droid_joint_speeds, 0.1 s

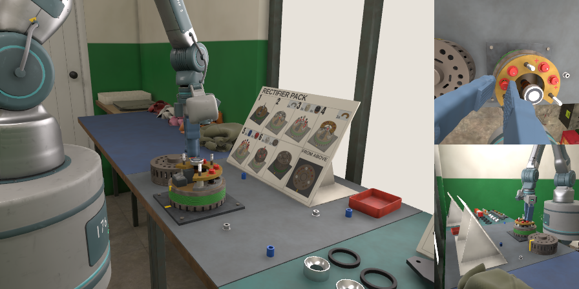R joints -41 29 126 -10 28 -137, 359 257 126, 2 -10 -99, 13 -99 10, 20. Torso joints 255. Camera 328 -631 399, 10 96 -27, 99 -11 0

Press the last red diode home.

[0.00, 0.02, 0.00, 0.00, -0.01, 0.01, 0.78, 0.000]
